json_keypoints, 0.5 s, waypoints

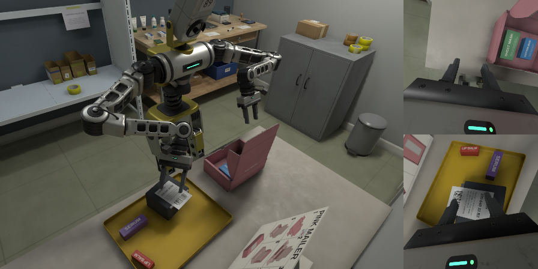R 412 -381 970, 35 -56 -75, -85 -53 -1, 61. L 373 142 1002, 38 -4 -93, -9 -100 1, 50. Base. Camera 884 -741 1684, -54 57 -62, 70 71 4
{"right": {"points": [369.7, -314.6, 1060.0, 446.6, -359.9, 970.1, 377.6, -402.8, 969.5]}, "left": {"points": [327.7, 147.1, 1113.5, 369.4, 107.3, 1002.5, 376.0, 177.1, 1002.2]}, "base": [0.0, 0.0, 0.000]}

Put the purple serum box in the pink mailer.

{"right": {"points": [397.2, -491.1, 1072.8, 436.5, -535.7, 962.0, 361.5, -537.7, 961.6]}, "left": {"points": [327.6, 146.9, 1113.5, 369.4, 107.3, 1002.6, 376.0, 177.0, 1002.2]}, "base": [-0.1, 0.0, 0.000]}
